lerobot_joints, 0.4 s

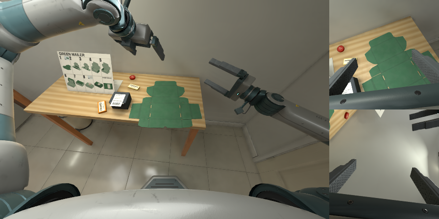R joints 28 72 -39 132 -16 -6 -22, 581 -212 1166, 70 72 6, -27 18 95, 128. L joints 103 36 -77 123 -109 86 -112, 622 73 1234, 63 -23 -74, -34 -94 0, 128. Torso joints 749. Base. Head 0 52. Camera 130 -2 1467, 61 0 -79, 0 -100 0
{"right_j1.pos": 28.0, "right_j2.pos": 71.8, "right_j3.pos": -38.8, "right_j4.pos": 132.0, "right_j5.pos": -16.0, "right_j6.pos": -5.7, "right_j7.pos": -21.5, "right_grip.pos": 100, "left_j1.pos": 102.5, "left_j2.pos": 35.5, "left_j3.pos": -76.8, "left_j4.pos": 122.7, "left_j5.pos": -109.4, "left_j6.pos": 85.6, "left_j7.pos": -112.2, "left_grip.pos": 100, "t1.pos": 749.4, "forward.pos": 0.0, "left.pos": 0.0, "turn_left.pos": 0.0, "pan.pos": 0.1, "tilt.pos": 52.0}

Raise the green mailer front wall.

{"right_j1.pos": 36.0, "right_j2.pos": 59.2, "right_j3.pos": -51.7, "right_j4.pos": 134.4, "right_j5.pos": -2.2, "right_j6.pos": -30.7, "right_j7.pos": 10.8, "right_grip.pos": 100, "left_j1.pos": 102.4, "left_j2.pos": 35.6, "left_j3.pos": -76.9, "left_j4.pos": 122.8, "left_j5.pos": -109.5, "left_j6.pos": 85.5, "left_j7.pos": -112.1, "left_grip.pos": 100, "t1.pos": 750.2, "forward.pos": 0.0, "left.pos": 0.0, "turn_left.pos": 0.0, "pan.pos": 0.0, "tilt.pos": 52.0}
